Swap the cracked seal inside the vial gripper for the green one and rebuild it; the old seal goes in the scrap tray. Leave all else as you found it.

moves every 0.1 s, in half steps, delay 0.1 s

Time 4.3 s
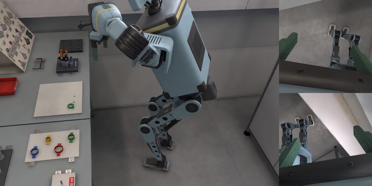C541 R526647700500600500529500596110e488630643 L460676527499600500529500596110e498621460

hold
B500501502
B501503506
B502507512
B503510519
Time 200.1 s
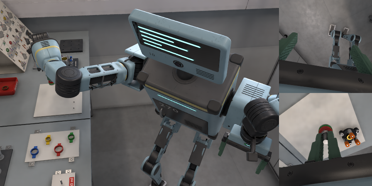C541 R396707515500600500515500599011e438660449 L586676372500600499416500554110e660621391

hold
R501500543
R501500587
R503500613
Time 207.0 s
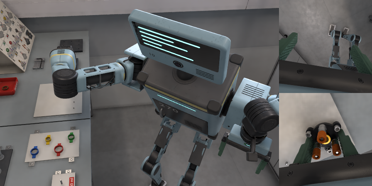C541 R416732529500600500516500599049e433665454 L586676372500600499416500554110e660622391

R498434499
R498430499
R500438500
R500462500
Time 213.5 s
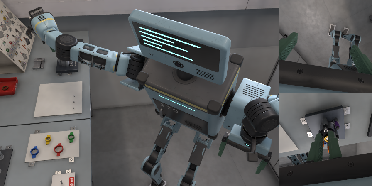C541 R388706576521598503485500599013e423661512 L586676372500600499416500554110e661622391

R510538498
R511546499
R512544502e499506486
R509534502
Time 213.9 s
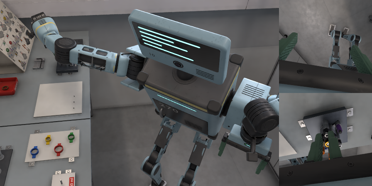C541 R390713576521598503486500599013e422663510 L586676372500600499416500554110e660622391

R504522501
R500512500
R500504500
hold
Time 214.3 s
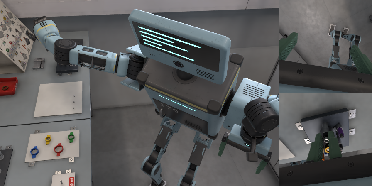C541 R391718576520598503486500599013e422664509 L586676372500600499416500554110e660621391

hold
R501496498493466499500
R501490498485432496500
R501492498483420496500
R501496498487432497487
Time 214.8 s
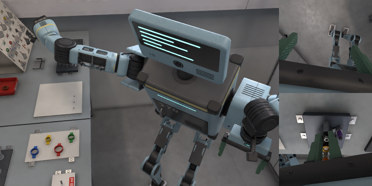C541 R391716575521598503455507589013e422663509 L586676372500600499416500554110e660621391

R500500500500500500500
R499500502516572503500
R500500503522608505500
R500500503523614506500
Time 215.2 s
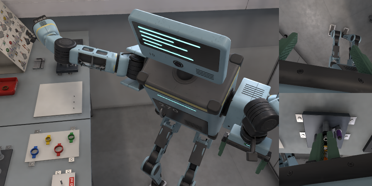C541 R391716576521598503469503595009e422663509 L586676372500600499416500554110e660621391

R500500503523612503500
R500500503520596504515
R502502501504518501505
R501502498487432497500
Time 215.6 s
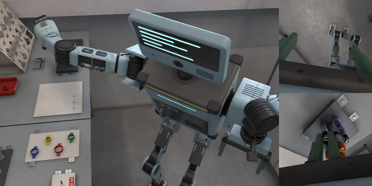C541 R391716576520598503539489592016e422666509 L586676372500600499416500554110e661621391

R498500496478390495500
R499498494475384495500
R501498496475384495500e503480497
R503500497480400496487
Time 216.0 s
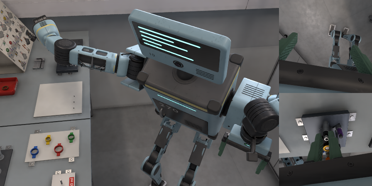C541 R391716576520598503462505592014e422664509 L586676372500600499416500554110e660621391

R500500500496482499500
R499502502514568501500
R500502503523608503500
R500502503525616505500
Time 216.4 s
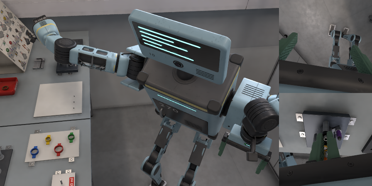C541 R391716576521598504466504594008e422663509 L586676372500600499416500554110e660622391

R502502504525618505500
R502502504520602504515
R502502501504522501506
R500502497487434497500
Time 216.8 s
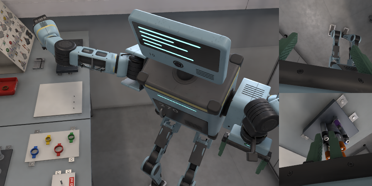C541 R391716577521598503538489592017e422666510 L586676372500600499416500554110e660622391

R499500494478392495500
R501500496475384495500e503480497
R501500496475384495500
R503498497480400496486
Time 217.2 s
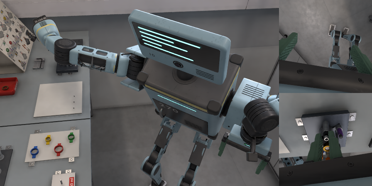C541 R391717576520598503462505592014e422664509 L586676372500600499416500554110e660622391

R500498500496480499500
R499500502514568501500
R500500503523608503500
R500500503525616505500
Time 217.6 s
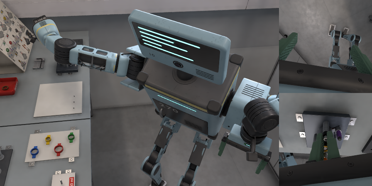C541 R391716576521598503467504594009e422663509 L586676372500600499416500554110e660622391

R500500503525616505500
R502500504520600504514
R502500501504520501505
R501500498487434497500
